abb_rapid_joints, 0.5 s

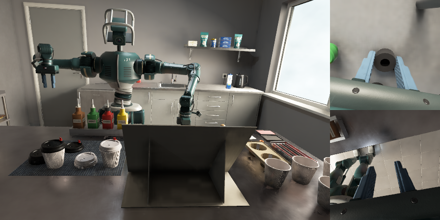R joints 115 95 -94 131 -77 108 38, 278 -379 262, 0 0 -100, 1 -100 0, 36. L joints 94 65 -124 89 93 -60 113, 445 422 25, 0 0 -100, 100 1 0, 36. Torso joints 506. Base. Camera 1460 233 467, -96 7 -27, 6 100 5
T_ROB_R: MoveAbsJ [115.1,95.3,-93.8,131.4,-77.2,107.5,37.6], vmax, fine, tool0;
T_ROB_R: g_MoveTo 35.7;
T_ROB_L: MoveAbsJ [94.4,65.1,-124.0,88.8,92.8,-60.1,112.8], vmax, fine, tool0;
T_ROB_L: g_MoveTo 36.3;
Set_torso [506.5];
Set_base [0.0,0.0,0.0];

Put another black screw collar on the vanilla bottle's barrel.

T_ROB_L: MoveAbsJ [98.2,67.4,-122.2,91.5,92.7,-65.3,113.0], vmax, fine, tool0;
T_ROB_L: g_MoveTo 0.1;
Set_base [0.0,-0.2,0.0];
